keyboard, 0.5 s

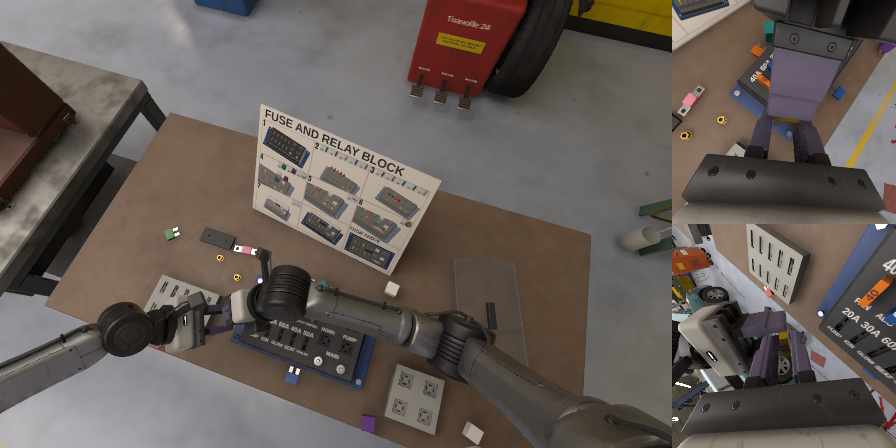R -203 661 61, -70 70 -14, 69 71 14, 19. L -234 684 55, 69 71 14, 19 0 -98, 28. Base. Head -11 69. Camera 1660, 0 93 36, 100 0 0

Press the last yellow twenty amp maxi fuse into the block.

R> a3 f4 x19 L> x28
